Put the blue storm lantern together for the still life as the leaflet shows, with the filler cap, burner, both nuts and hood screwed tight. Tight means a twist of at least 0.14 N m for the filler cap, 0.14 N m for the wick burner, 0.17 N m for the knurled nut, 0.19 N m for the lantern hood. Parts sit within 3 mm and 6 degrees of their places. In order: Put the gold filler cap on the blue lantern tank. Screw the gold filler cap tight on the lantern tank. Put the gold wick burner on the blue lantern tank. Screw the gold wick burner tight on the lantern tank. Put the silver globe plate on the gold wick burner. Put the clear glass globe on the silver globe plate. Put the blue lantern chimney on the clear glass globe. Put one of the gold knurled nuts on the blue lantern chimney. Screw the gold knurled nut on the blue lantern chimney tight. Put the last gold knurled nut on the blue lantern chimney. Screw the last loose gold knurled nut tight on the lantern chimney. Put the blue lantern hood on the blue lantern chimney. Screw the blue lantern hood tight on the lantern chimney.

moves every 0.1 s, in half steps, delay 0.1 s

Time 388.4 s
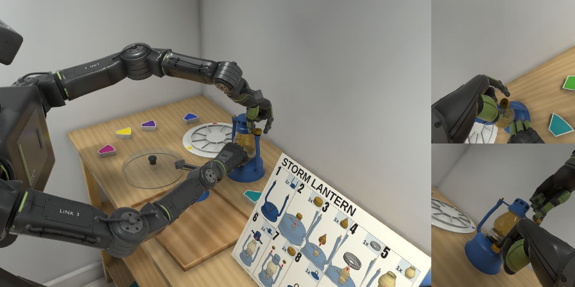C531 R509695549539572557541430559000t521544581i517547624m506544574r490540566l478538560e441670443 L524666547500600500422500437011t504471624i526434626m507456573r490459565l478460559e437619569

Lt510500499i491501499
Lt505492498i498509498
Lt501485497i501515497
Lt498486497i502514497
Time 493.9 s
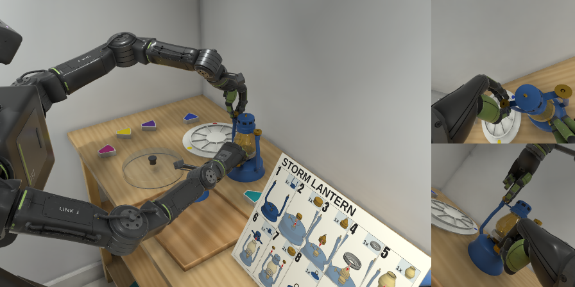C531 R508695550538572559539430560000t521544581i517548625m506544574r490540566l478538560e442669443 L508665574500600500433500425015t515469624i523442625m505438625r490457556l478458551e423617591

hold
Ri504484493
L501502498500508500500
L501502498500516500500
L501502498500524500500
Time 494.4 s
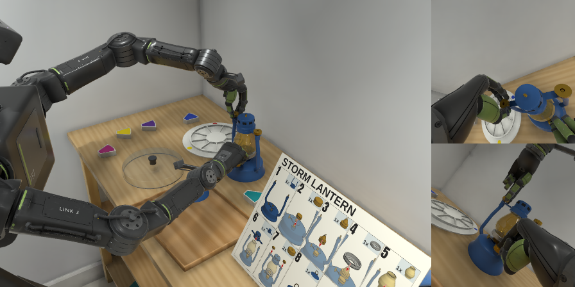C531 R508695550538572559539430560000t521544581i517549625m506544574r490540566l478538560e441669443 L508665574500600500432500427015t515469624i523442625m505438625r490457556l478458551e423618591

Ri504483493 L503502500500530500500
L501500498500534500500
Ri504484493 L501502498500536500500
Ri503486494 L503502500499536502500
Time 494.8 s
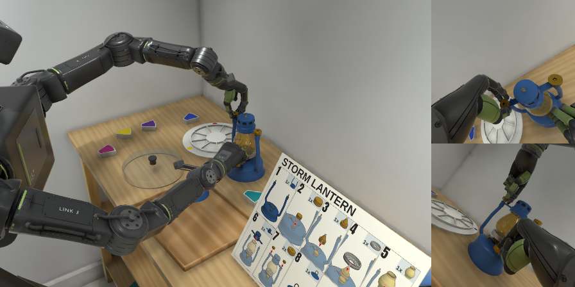C531 R508695550538572559539430560000t521544581i517548624m506544574r490540566l478538560e442669443 L508665574500600501418500443015t516470624i523442625m505439625r490457556l478458551e419619595

L501502498499534502500t501478492
Ri504485494 L502502497498524499500
L504502498498514499500
Ri503485494 L503502500500508500500
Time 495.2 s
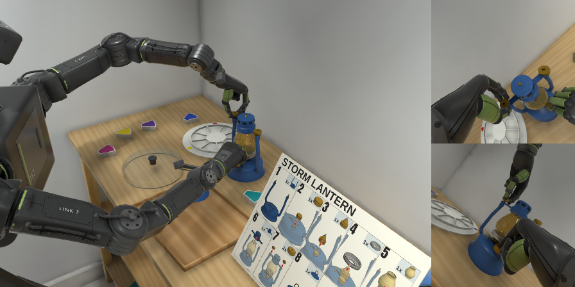C531 R508695550538572559539430560000t521544581i517548624m506544574r490540566l478538560e442668444 L508665574500600500407500463015t516470624i523442625m505439625r490457556l478458551e416621598

Ri503487494
hold
hold
L501500498t500477492i499510496
hold
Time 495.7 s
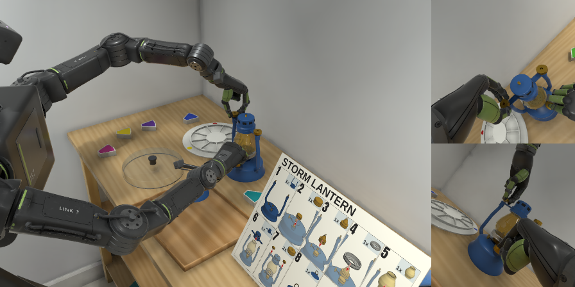C531 R508695550538572559539430560000t521544581i517547624m506544574r490540566l478538560e442668444 L508665574500600500406500467015t516470624i523442625m505439625r490457556l478458551e416621599

hold
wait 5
L501500498t500483495i498506498m500507498
Ri502489495 Lt500494498i499502499m500502499
Lt500501500i500499500m500499500
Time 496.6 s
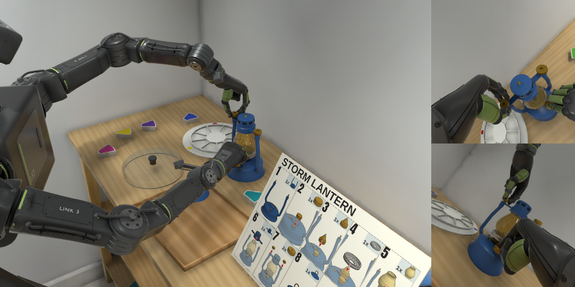C531 R508695550538572559539430560000t521544581i517547624m506544574r490540566l478538560e442668444 L508665574500600500406500467015t515470624i524442625m505439625r490457556l478458551e416621599

Ri501490495 Lt500503500i501497500m500497500
Lt500504500i501495500m500495500
Ri499490495 Lt500508500i500488500m500490500r500502503l500502503
R503530492i502488494 Lt500505500m501493500r500503504l500501503
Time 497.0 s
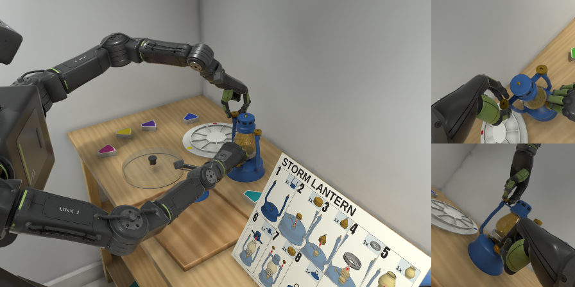C531 R508696550537572559539430560000t521544581i517549625m506544574r490540566l478538560e442669443 L508666574500600500406500467023t515474624i525438625m505434625r490457556l478458551e416621599

Lr500502506l501502505
Li499498500l500501502
Ri502487495 Lt500499500r500500502l500500502
Ri503486495 L501496498500498500500r500500502l500500502
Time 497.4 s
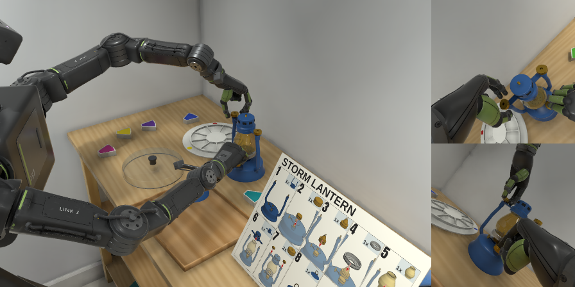C531 R508696550538572559539430560000t521544581i517550624m506544574r490540566l478538560e441669443 L508666574500600500406500467035t515478624i524429625m506429625r490460562l478460555e416621599

L501488498500490500500r500500502
Ri503486494 L501480498500480500500r500500502
L500482500500472500500r500500502l500500502
L497488500500466500500r500500502
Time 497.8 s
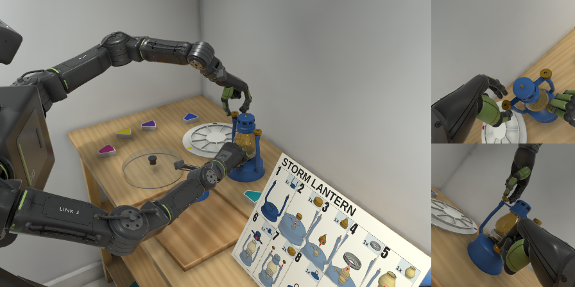C531 R508695550537572559539430560000t521544581i517549625m506544574r490540566l478538560e442669443 L508663574500600500410500457034t515478624i524429625m506429625r490460564l478460557e417620598

Ri503486494 L497490500502464501500
Ri503485494 L498492499502468501500l501501501
L498492499500472500500
L498494499500476500500
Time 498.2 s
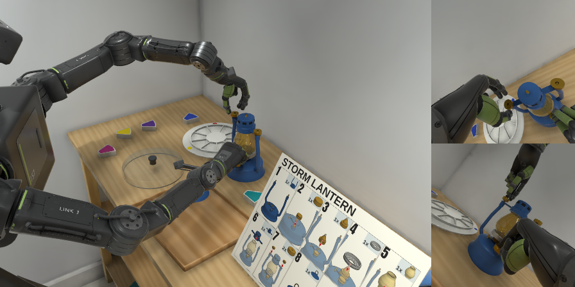C531 R508695550537572559539430560000t521544581i517548625m506544574r490540566l478538560e442669443 L508661574500600500423500436034t515478624i524429625m506429625r490460566l478461559e420618594

L500496500500480500500
Ri503486494 L500498497502484501500
hold
L501498498500498500500
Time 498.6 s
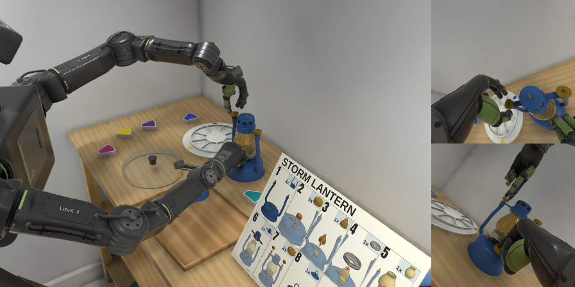C531 R508695550537572559539430560000t521544581i517548625m506544574r490540566l478538560e442668443 L507660574500600500433500426034t515478624i524429625m506429625r490460566l479461560e422617592

hold
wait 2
Lt500504501i500495502m500504498
Lt500514502i498483503m499517487
Lt500524501i495477501m499526469
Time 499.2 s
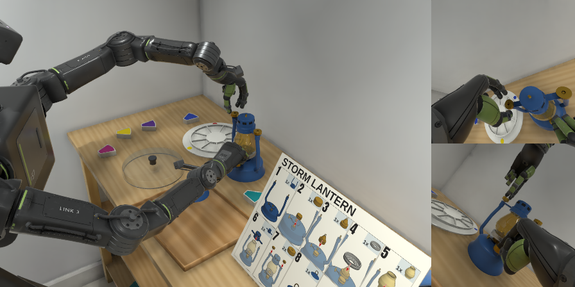C531 R508695550537572559539430560000t521544581i517548625m506544574r490540566l478538560e442668443 L507660574500600500433500426037t515480625i524425626m506431623r490460566l479461560e422617591

Lt500528498i493475497m500522461
Lt500521497i494482496m501510469
Lm501502481
hold
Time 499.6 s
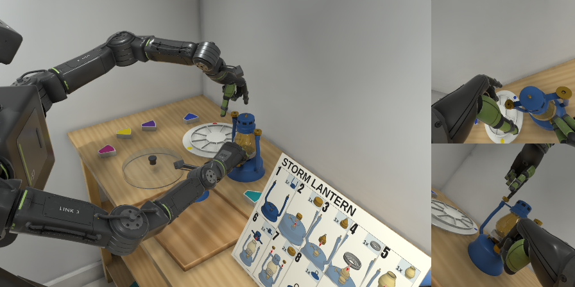C531 R508695550537572559539430560000t521544581i517548625m506544574r490540566l478538560e442668443 L507660574500600500433500426068t515510624i516396624m506457581r490460566l479461560e422617591

Lm500500495
Lt500496501i499505501m500500498
Lt500489501i499511501
Lt500485501i500513501
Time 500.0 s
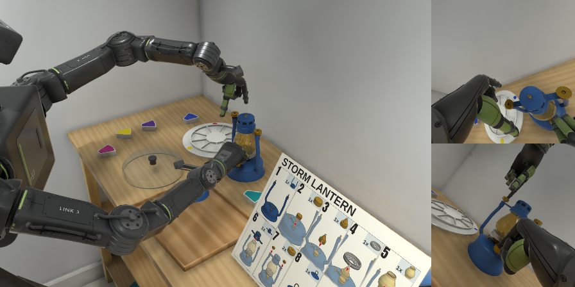C531 R508695550537572559539430560000t521544581i517548625m506544574r490540566l478538560e442668443 L507660574500600500433500426067t515509624i515398625m506457574r490460566l479461560e422617591

Lt500488500i500513500
Lt500489500i500513500
Lt500488500i500513500
Lt500487500i500513500
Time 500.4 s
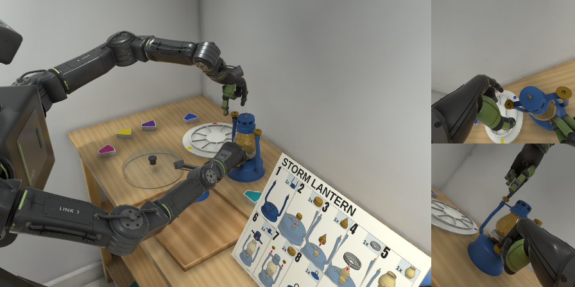C531 R508695550537572559539430560000t521544581i517548625m506544574r490540566l478538560e442668443 L507660574500600500433500426041t515493625i515416625m506457574r490460566l479461560e422617591

Lt500489500i500511500
Lt500491500i500505500
Lt500501500
Lt501494499i501510499m500500499r500500498l500500499
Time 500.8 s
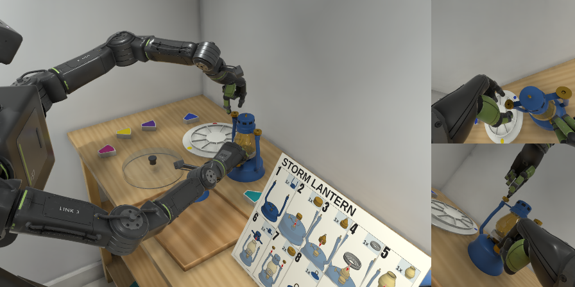C531 R508695550537572559539430560000t521544581i517548625m506544574r490540566l478538560e442668443 L507660574500600500433500426023t515479625i515427625m506457574r490460566l479461560e422617591

Lt500498500i500503500m500499500r499500500l500499500
Lt501488498i501510498m500500498r500500498l500500498
Lt499500500i499496500m500500501r500500501l500500501
L501500498
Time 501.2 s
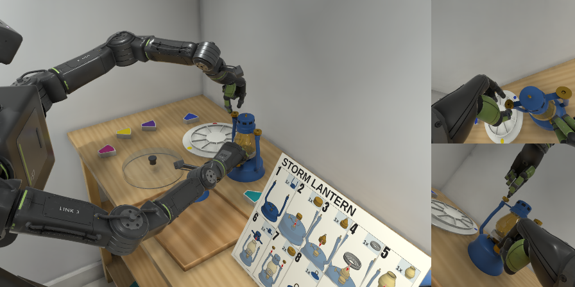C531 R508695550537572559539430560000t521544581i517548625m506544574r490540566l478538560e442668443 L507660574500600500433500426013t516473624i516435624m506457573r490460565l479461558e422617591

L501510496i499494501
L501520496e500502500
L501524498t500501500
L502522501
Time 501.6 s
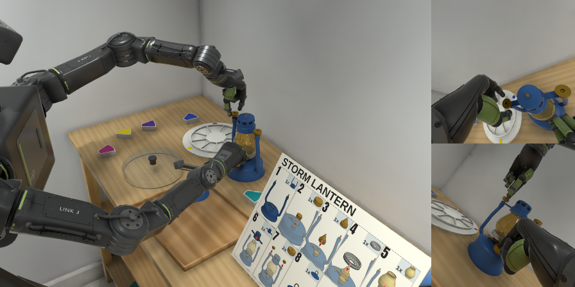C531 R508695550537572559539430560000t521544581i517548625m506544574r490540566l478538560e442669443 L508664574500600500433500426020t515477624i515429625m506457574r490460566l478461560e423618591

L500516500
Ri503486493
hold
hold
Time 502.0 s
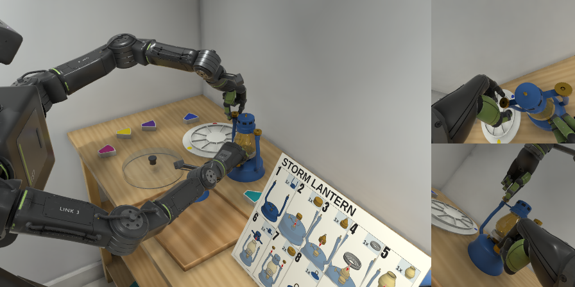C531 R508695550537572559539430560000t521544581i517548625m506544574r490540566l478538560e442669443 L508666574500600500433500426020t515477624i515429625m506457574r490460566l478461560e423619592

L501498498t500496500i500504500
Ri504485493
Ri504484493 Lt500496500i500504500
Lt500496500i500505500
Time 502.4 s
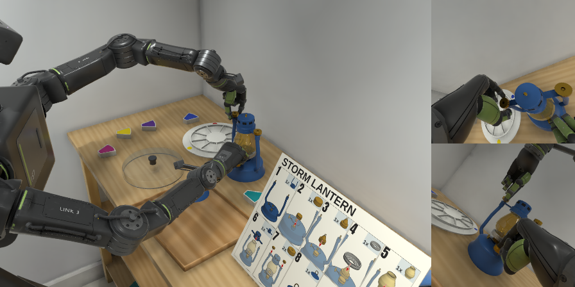C531 R508695550538572559539430560000t521544581i517549624m506544574r490540566l478538560e442669443 L508666574500600500433500426015t515474624i515432625m506457574r490460566l478461560e423619591

hold
Lt500497500i500505500
Ri504484493 Lt500496500i500501500
Lt500498499i500504499l500500499
Ri504483493 Lt501494498i501508497m500500498r500500498l500500498
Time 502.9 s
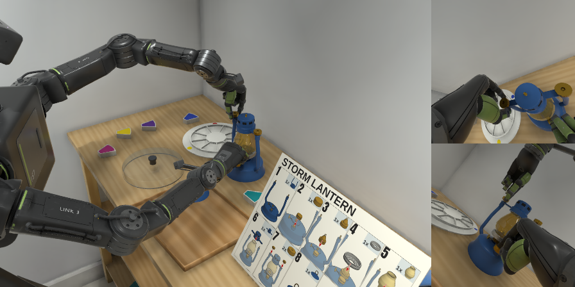C531 R508695550537572559539430560000t521544581i517548625m506544574r490540566l478538560e442669443 L508666574500600500433500426010t515471624i515435626m506457574r490460566l478461560e423619591

Ri504484493 Lt501490497i502512496m500500497r500500497l501500497
Li502511497m500500497r500500497
Ri503486494 Lm500500497r500500497l501499497
Lm500500497r500500497
Lm500500497r500500497l501500498
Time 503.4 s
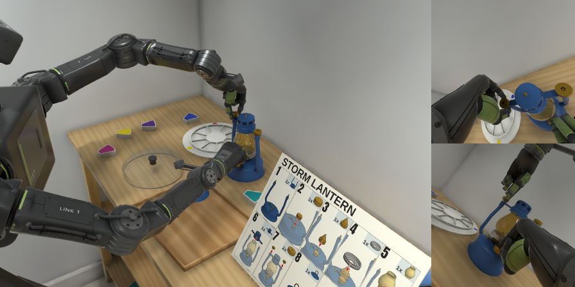C531 R508695550537572559539430560000t521544581i517547624m506544574r490540566l478538560e442668443 L508666574500600500433500426009t515470624i516436625m506457571r490460563l479461556e423619591

Lm500500497r500500497l500500498
hold
Ri503486494 Lm500500497r500499497l500500498
hold
Lm500500497l500499498
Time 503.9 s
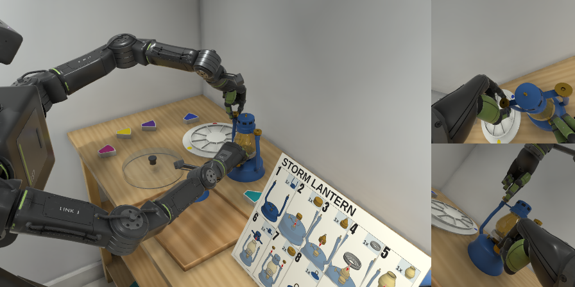C531 R508695550537572559539430560000t521544581i517547624m506544574r490540566l478538560e442668443 L508666574500600500433500426009t515470624i516436625m506456567r490460559l479460553e423619591

hold
Ri503487494 Lm500499498r499499499
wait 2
Ri503486494 Lr500498499l500499499
hold
Ri503487494
Ri502488495
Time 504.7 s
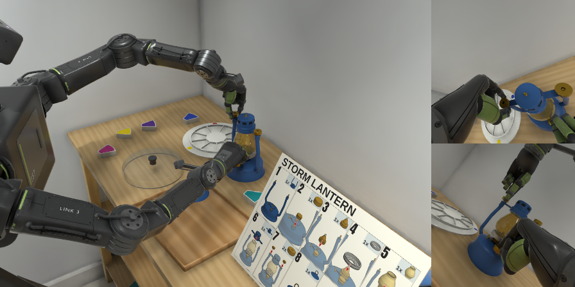C531 R508695550537572559539430560000t521544581i517547624m506544574r490540566l478538560e442668443 L508666574500600500433500426010t515470624i516436625m507455563r490457556l478458550e423619591

Ri503487494
hold
Ri501488494
Ri503487494 Lt501489497m500500501
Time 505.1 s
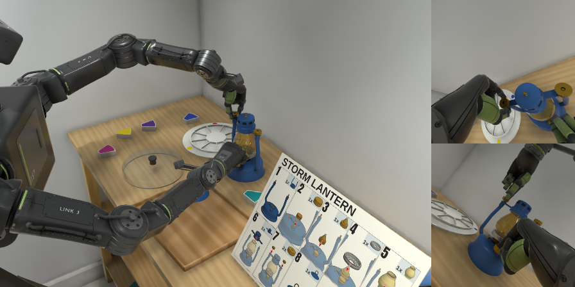C531 R508695550537572559539430560000t521544581i517548625m506544574r490540566l478538560e442669443 L508666574500600500433500426010t515470624i516436625m507455563r490457556l478458550e423619591

Ri502488494 Lt500500499i500500499m500500502r500501501l500500501
Ri502486494 Lt500505500i500495500m500500503r500501502l500501502
Lr500501503
Ri503485494 Lt501503500i499497500m500500502l501501502
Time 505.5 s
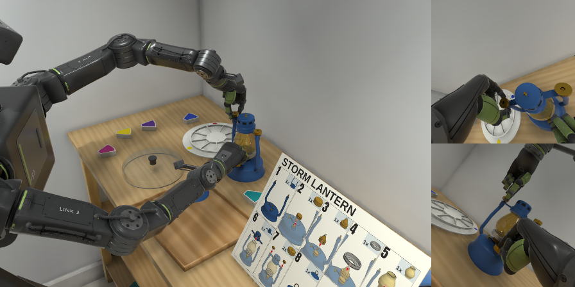C531 R508696550538572559539430560000t521544581i517549625m506544574r490540566l478538560e442669443 L508666574500600500433500426014t515473624i516433625m507456565r490458557l478459552e423619591

Lm500500502r500500502
Ri503486494 Lt502501500l501500502
Ri503485494 Lt501497500i500503500m500500502r500500501
Lt501491499i501510499r500500501
Lt500485497i502515497r500500501
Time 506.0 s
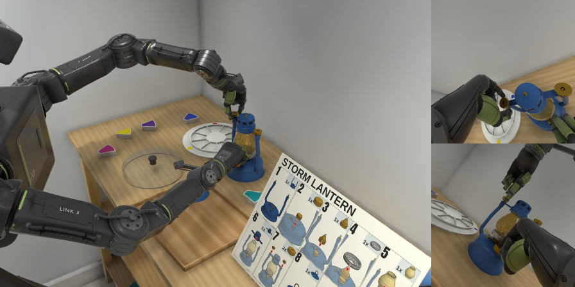C531 R508695550537572559539430560000t521544581i517549625m506544574r490540566l478538560e442669443 L508666574500600500433500426014t517473624i515433625m507456568r490458560l479459554e423619591

Lt497486497i502515497
Lm500500501r500500501
Li503514496
Lt497487496i504514495l500500501
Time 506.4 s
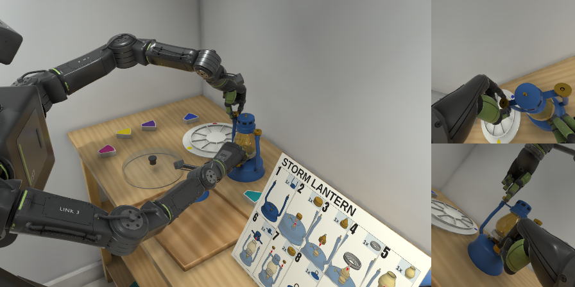C531 R508695550537572559539430560000t521544581i517548625m506544574r490540566l478538560e442669443 L508666574500600500433500426009t515470624i515436625m507456569r490458561l479459555e423619591

Ri503485493 Lt497486496i505515495
Lt496485497i504515496
Lt497484497i503514496
Ri504485493 Lt499483497i501514496
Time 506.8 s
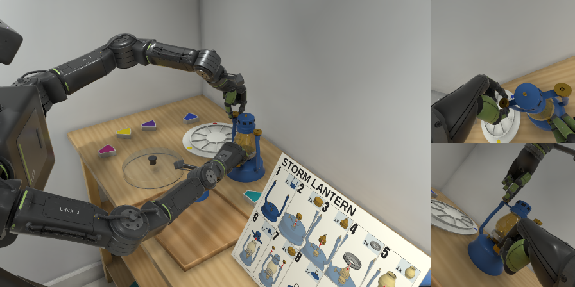C531 R508695550537572559539430560000t521544581i517548625m506544574r490540566l478538560e442669443 L508666574500600500433500426006t509468624i522439625m507456569r490458561l478459555e423619591

Lt501483497i500514496
Lt496497500i503502500
Ri503485494 Lt496499500i504499500
Lt495501500i505496500
